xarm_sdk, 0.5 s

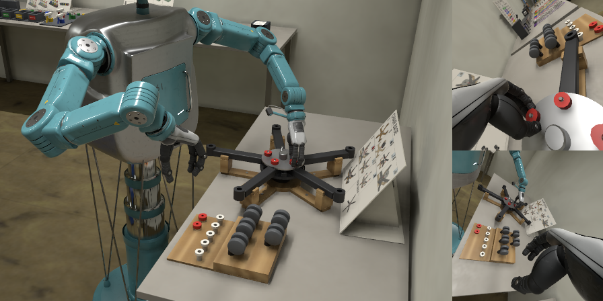R 473 -345 370, 0 0 -100, 26 97 0, 46, tips 15 16 125, 23 77 125, 6 77 126. L 428 302 109, 0 0 -100, -73 68 0, 21, tips 16 -26 125, 24 -62 125, 6 -62 125. Base. Camera 1126 -1109 941, -51 73 -46, 81 58 2
right.set_servo_cartesian([472.6, -344.7, 369.6, -179.9, -0.1, 164.9])
right.set_gripper_position(408)
right.move_thumb(15.3, 16.1, 124.6)
right.move_index(23.3, 77.2, 125.5)
right.move_middle(6.0, 77.3, 125.8)
left.set_servo_cartesian([428.2, 301.7, 109.1, 179.9, -0.1, -133.0])
left.set_gripper_position(190)
left.move_thumb(15.5, -25.7, 124.7)
left.move_index(24.1, -62.4, 125.1)
left.move_middle(6.5, -61.9, 125.3)
base.move(0.0, 0.0, 0.0)

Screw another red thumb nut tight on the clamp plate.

right.set_servo_cartesian([472.7, -344.6, 369.6, -179.9, -0.1, 164.9])
right.move_thumb(15.4, 16.2, 124.6)
right.move_index(23.2, 77.3, 125.4)
left.set_servo_cartesian([427.0, 299.4, 108.8, 180.4, -0.1, -170.1])
left.set_gripper_position(35)
left.move_thumb(17.1, -53.6, 115.1)
left.move_index(21.4, -47.6, 120.8)
left.move_middle(5.7, -49.6, 119.4)
